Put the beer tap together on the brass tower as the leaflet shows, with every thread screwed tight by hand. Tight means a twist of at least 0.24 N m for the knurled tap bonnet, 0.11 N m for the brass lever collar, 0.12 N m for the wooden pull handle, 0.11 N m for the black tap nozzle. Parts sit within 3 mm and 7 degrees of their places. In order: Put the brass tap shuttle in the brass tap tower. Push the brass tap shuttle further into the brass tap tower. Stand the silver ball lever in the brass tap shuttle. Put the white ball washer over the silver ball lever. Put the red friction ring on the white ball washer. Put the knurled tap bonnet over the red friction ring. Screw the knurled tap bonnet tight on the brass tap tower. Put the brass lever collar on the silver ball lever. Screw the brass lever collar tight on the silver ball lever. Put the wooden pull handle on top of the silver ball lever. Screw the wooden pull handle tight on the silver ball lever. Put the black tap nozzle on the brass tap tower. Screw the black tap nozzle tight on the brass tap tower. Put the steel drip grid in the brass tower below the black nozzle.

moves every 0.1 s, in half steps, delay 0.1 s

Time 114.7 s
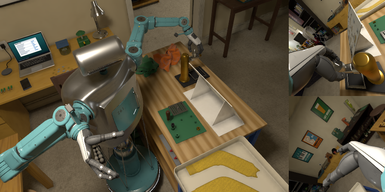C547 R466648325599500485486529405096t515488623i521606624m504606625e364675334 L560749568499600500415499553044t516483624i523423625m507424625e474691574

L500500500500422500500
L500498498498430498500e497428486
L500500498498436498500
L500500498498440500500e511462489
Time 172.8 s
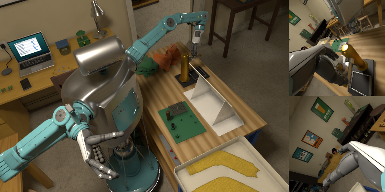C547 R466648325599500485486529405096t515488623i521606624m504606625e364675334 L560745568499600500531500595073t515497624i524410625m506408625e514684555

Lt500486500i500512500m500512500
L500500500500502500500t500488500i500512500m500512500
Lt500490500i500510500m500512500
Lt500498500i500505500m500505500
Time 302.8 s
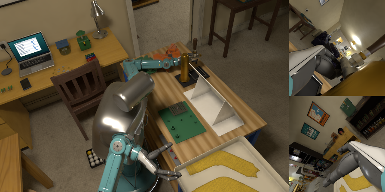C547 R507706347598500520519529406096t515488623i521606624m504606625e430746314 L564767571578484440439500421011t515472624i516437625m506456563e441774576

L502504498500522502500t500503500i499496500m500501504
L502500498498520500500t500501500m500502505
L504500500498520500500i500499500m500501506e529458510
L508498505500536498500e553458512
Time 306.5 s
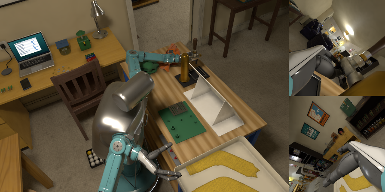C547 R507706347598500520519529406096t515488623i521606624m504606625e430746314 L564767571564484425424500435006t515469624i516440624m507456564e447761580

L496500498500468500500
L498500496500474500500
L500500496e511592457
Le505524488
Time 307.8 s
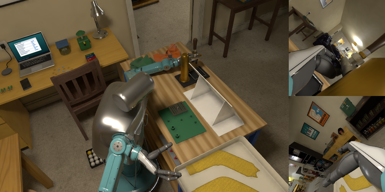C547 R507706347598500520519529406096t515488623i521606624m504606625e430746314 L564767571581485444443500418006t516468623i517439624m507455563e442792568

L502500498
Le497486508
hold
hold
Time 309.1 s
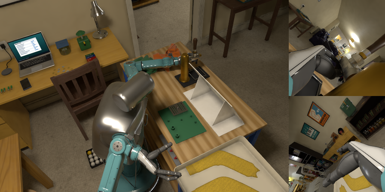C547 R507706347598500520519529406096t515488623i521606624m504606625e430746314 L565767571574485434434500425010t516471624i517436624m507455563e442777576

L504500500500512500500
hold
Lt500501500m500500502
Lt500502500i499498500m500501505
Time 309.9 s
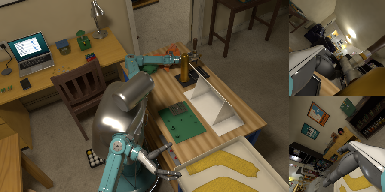C547 R507706347598500520519529406096t515488623i521606624m504606625e430746314 L565767571568485428428500431015t515474624i516432625m507457570e445767579

Lt500501500m500500502e506462506
Lm500500502e506466504
Le508462505
L500500500e514456505
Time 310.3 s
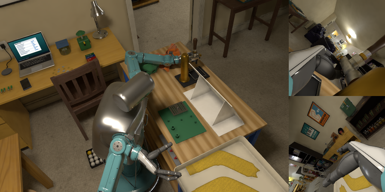C547 R507706347598500520519529406096t515488623i521606624m504606625e430746314 L565767571568485428428500431017t515476624i515431625m507457573e446760580

Le518454505
Le518458503
Le518460501
L500502500e520460499
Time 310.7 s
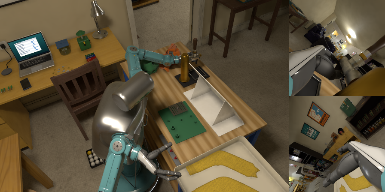C547 R507706347598500520519529406096t515488623i521606624m504606625e430746314 L565767571568485428428500431017t515476624i515431625m507457574e449751581

Le522460500
Le524460498
Le524460496
Le526464496
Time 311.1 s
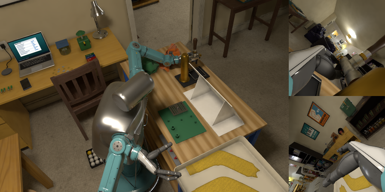C547 R507706347598500520519529406096t515488623i521606624m504606625e430746314 L565767571568485428427500431017t515476624i515431625m507457574e454742581

Le529462494
Le529464494
Le531466492
Le533466490
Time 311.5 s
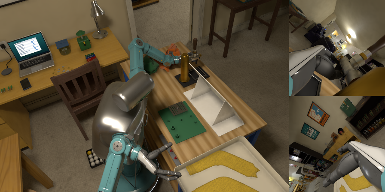C547 R507706347598500520519529406096t515488623i521606624m504606625e430746314 L565767571568485428427500431017t515476624i515431625m507457574e460734580

Le535466488
Le537466487
Le539468485
Le539472485
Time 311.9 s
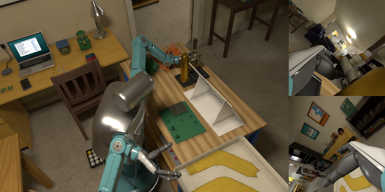C547 R507706347598500520519529406096t515488623i521606624m504606625e430746314 L565767571568485428427500431017t515476624i515431625m507457574e467727577

hold
hold
hold
hold
hold
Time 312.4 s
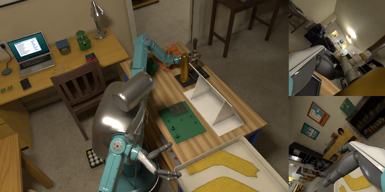C547 R507706347598500520519529406096t515488623i521606624m504606625e430746314 L565767571568485428427500431017t515476624i515431625m507457574e472723575

Le514492495
Le527482488
Le535480485
L500500500e537482483
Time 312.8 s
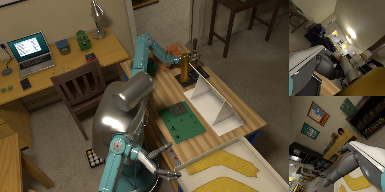C547 R507706347598500520519529406096t515488623i521606624m504606625e430746314 L565767571568485428427500431017t515476624i515431625m507457574e475722574

Le537482481
Le539484481
Le540484479
L502498500500510500500e533496486
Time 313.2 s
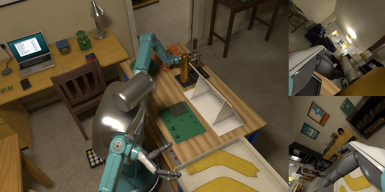C547 R507706347598500520519529406096t515488623i521606624m504606625e430746314 L565767571568485428427500431017t515476624i515431625m507457574e483718570

L504500502498524500500e522514500
L508500505498544498500
L510500507500560500500
L512502507502564500500e531570518
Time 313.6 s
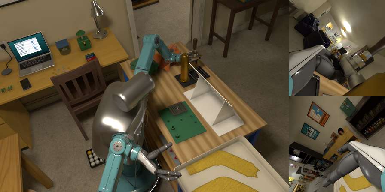C547 R507706347598500520519529406096t515488623i521606624m504606625e430746314 L565767571549484414413501450017t515476624i515430625m507457574e488721570

L510502503500558500500e535576515
L510502501500552500500
L508498503500542500500
L506498504500532500500
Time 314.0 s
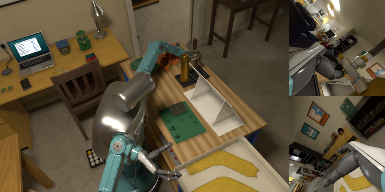C547 R507706347598500520520529406096t515488623i521606624m504606625e430746314 L566767570509484402400501490017t515476624i515430625m507457574e494737574

L506498502500526500500
L504500502500516500500
hold
L500500500500500500500
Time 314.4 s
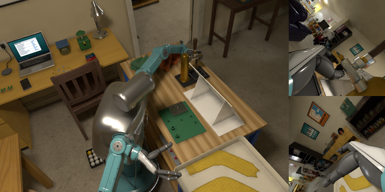C547 R508706347598500520519529406096t515488623i521606624m504606625e430746314 L566767571494485401400500506017t515476624i515430625m507457574e501749572

hold
hold
Lt500494500i500505500
Lt500489500i501511500
L498500500500498500500t500495499i500505499
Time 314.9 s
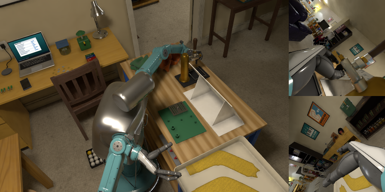C547 R507706347598500520519529406096t515488623i521606624m504606625e430746314 L566767571494485401400500506016t515475624i515431625m507457574e501749572

L500500500500496500500t501490497i501508497m500500497
L500500500500488500500t502483494i502512495
L498500500500478500500t502481494i502514495m500500497
L498500498500474500500t502479493i502513495m500500497e461452511
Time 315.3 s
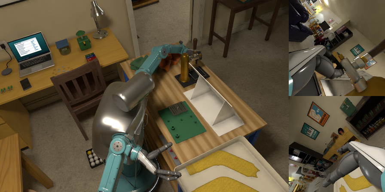C547 R507706347598500520519529406096t515488623i521606624m504606625e430746314 L566767571498485401400500502008t515471624i516440624m507457572e498746574

L496500498500468500500i502513495m500500497e472438500
L494500498500456500500m500500497
L492498497500444500500m500500497
L492498497500438500500m500500497e474418478
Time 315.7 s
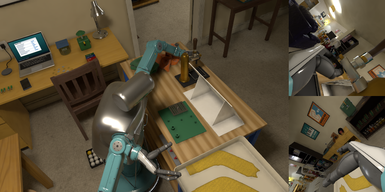C547 R507706347598500520519529406096t515488623i521606624m504606625e430746314 L565767571522484404402500478006t516470624i516441623m507456569e491734574

L490498493502426500500e472422474
L489498491502418500500m500500497e470432476
L491500491500430500500e475456484
L494500494500452502500
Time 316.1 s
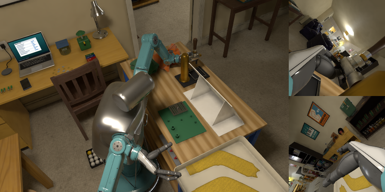C547 R507706347598500520519529406096t515488623i521606624m504606625e430746314 L565767571567484427427501432006t515469623i516440624m507456565e485718570

L498500496500476502500t502482494i503515495m500499498
hold
L502500500
hold
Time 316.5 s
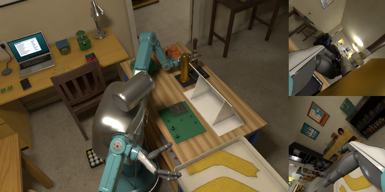C547 R507706347598500520519529406096t515488623i521606624m504606625e430746314 L564767571581484444443500418006t516468623i517439624m507455563e483715568

hold
Lt501491498i501508498
Lt499500500i500501500
L502500502502506500500t500501500i500499500
L504500502502516500500t500501500i500498500
L510498505500544498500t500501500i500498500e520520505
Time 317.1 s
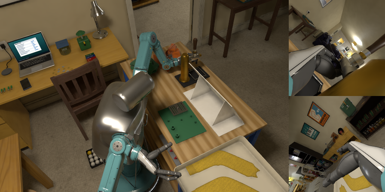C547 R507706347598500520519529406096t515488623i521606624m504606625e430746314 L564767571579485441441500420009t515471624i517438625m507455562e483715569

L514498507498574498500t500502500i500497500e531544514
L513502509500578502500i500498500e537560519
L510504507500564502500i500499500e533560516
L508502505500552500500t500500499
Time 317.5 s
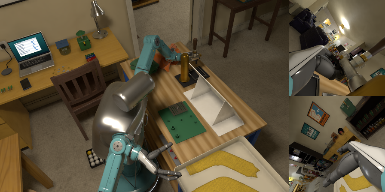C547 R507706347598500520520529406096t515488623i521606624m504606625e430746314 L566767571543484411410500456013t515474624i517435625m507455562e488723571

L508500503500548500500
L510500503500546500500
L508500503500540500500
L506498502502532500500t500499500
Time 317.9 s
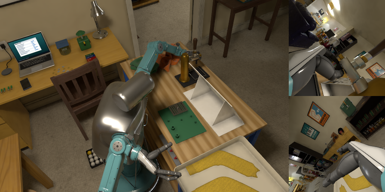C547 R507706347598500520520529406096t515488623i521606624m504606625e430746314 L566767571509484402400500491013t515474623i517435625m507455562e493738575

L506498502502526500500
L504500500500514500500
hold
hold
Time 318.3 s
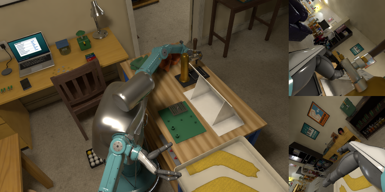C547 R508706347598500520519529406096t515488623i521606624m504606625e430746314 L566767571494485401400500506013t515474623i517435625m507455562e500749573

L500500500500500500500
hold
hold
Lt500503501i499501501m499501512
hold
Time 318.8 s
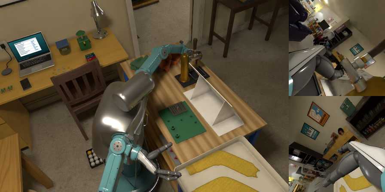C547 R507706347598500520519529406096t515488623i521606624m504606625e430746314 L566767571494485401400500506013t515473623i517435625m507455563e500749573

L500500500500498500500i499502500
L500500500500496500500i500505500
L498500500500488500500t500497500i500503499
L496500500500480500500t501490498i501508497m500500498
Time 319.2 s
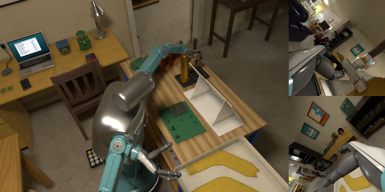C547 R507706347598500520519529406096t515488623i521606624m504606625e430746314 L566767571497485401400500504014t515476624i516438625m506456574e499748573

L494500500500478500500t500495500i500502500m501500500e465458510
L496500500500474500500t500500501i499498500
L494500498500462500500t500494499i501506498m500500499
L490500497500452500500t501485496i502514495m500500497e471420488
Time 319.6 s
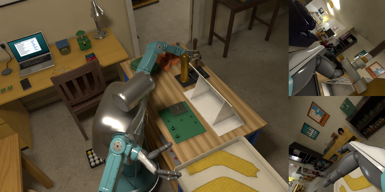C547 R508706347598500520519529406096t515488623i521606624m504606625e430746314 L566767571515484402401500485010t515473625i516440625m507456574e492739575

L488500499500446500500t502480493i503517493e477424482
L488500497500436500500t502482494i503516494m500500497e474426478
L486498493500422500500t502481494i503518493m500500497e468430478
L486498493500424500500m500500497e469446482
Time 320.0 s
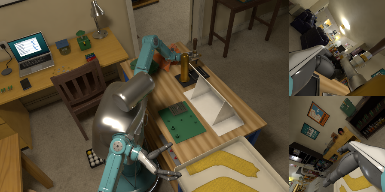C547 R507706347598500520519529406096t515488623i521606624m504606625e430746314 L565767571556484418417500444006t515470624i517442624m507456570e486723572

L490500493500444500500m500500497
L494502496500466500500m500500497
hold
Lm500500497
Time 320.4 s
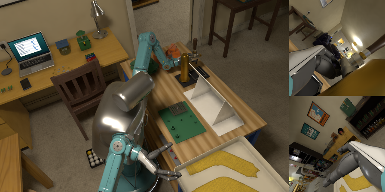C547 R507706347598500520519529406096t515488623i521606624m504606625e430746314 L564767571581484444443500418006t515470624i516441625m507456567e481716570

L498500500500500500500
hold
Lt502483495m500499498
Lt502487496i503515494
L500500500500502500500t501496499i501505499m499500500
Lt500501500i500499500m500501501
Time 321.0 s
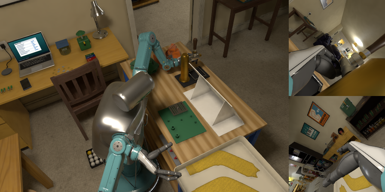C547 R507706347598500520519529406096t515488623i521606624m504606625e430746314 L564767571582484444444500417006t515470624i516441625m507455563e481715569

L500500500500506500500t500501500
L502500502500516500500t500502500i500498500
L508500507500544498500t500502500i500498500e530514498
L511498509500574498500t500505500i500494500m500500502e544540507
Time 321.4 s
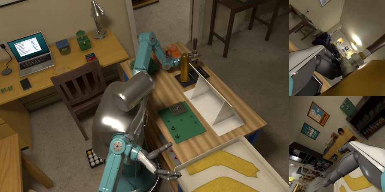C547 R507706347598500520519529406096t515488623i521606624m504606625e430746314 L564767571578484440439500421009t515471624i516439625m507456564e481716570

L514502507500580502500i499493500m500499504e537560519
L508502507500562502500m500500504e522560522
L506500502500548502500t500501500m499501507e519556517
L508500501500544500500
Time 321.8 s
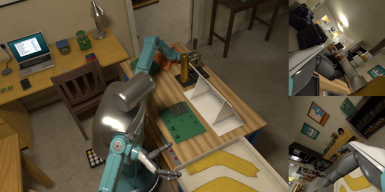C547 R507706347598500520520529406096t515488623i521606624m504606625e430746314 L565767571539484409408500460017t515476624i515432625m507456568e489726572

L510502501500544500500m500500505
L508500503500540500500
L506500502502530500500
L506498502502524500500
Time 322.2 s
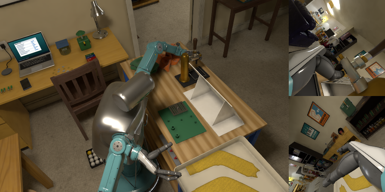C547 R507706347598500520519529406096t515488623i521606624m504606625e430746314 L566767571508484402400500492018t515476624i515431625m507457573e493741575

L504498500500520500500
L502500500498512500500
Le502512498
L500500500
